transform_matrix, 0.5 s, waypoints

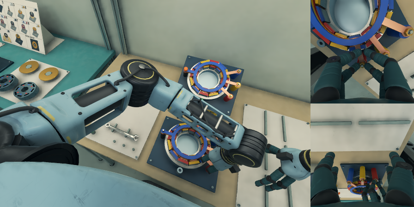R 351 -291 987, 0 26 -97, -100 1 0, 112, tips 19 -66 132, 19 66 131, -19 66 131, -19 -66 131. L 306 -124 967, 5 7 -100, 74 -67 -1, 3, tips 19 11 130, 19 -9 129, -19 -13 131, -19 12 130. Base. Camera 118 24 1529, 51 21 -83, 38 -93 0
right matrix: -0.010 -1.000 0.002 0.351 -0.967 0.010 0.256 -0.291 -0.256 0.001 -0.967 0.987; gripper: 0.112; thumb: 0.019 -0.066 0.132; index: 0.019 0.066 0.131; middle: -0.019 0.066 0.131; ring: -0.019 -0.066 0.131
left matrix: 0.668 0.742 0.052 0.306 0.740 -0.670 0.066 -0.124 0.083 -0.005 -0.996 0.967; gripper: 0.003; thumb: 0.019 0.011 0.130; index: 0.019 -0.009 0.129; middle: -0.019 -0.013 0.131; ring: -0.019 0.012 0.130
base: 0.000 0.000 0.000

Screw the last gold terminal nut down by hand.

right matrix: -0.010 -1.000 0.001 0.351 -0.967 0.010 0.256 -0.291 -0.256 0.002 -0.967 0.987; index: 0.019 0.066 0.132; middle: -0.019 0.066 0.132; ring: -0.019 -0.067 0.131
left matrix: 0.837 0.542 0.072 0.310 0.539 -0.840 0.052 -0.127 0.089 -0.005 -0.996 0.966; middle: -0.019 -0.007 0.129; ring: -0.019 0.007 0.129
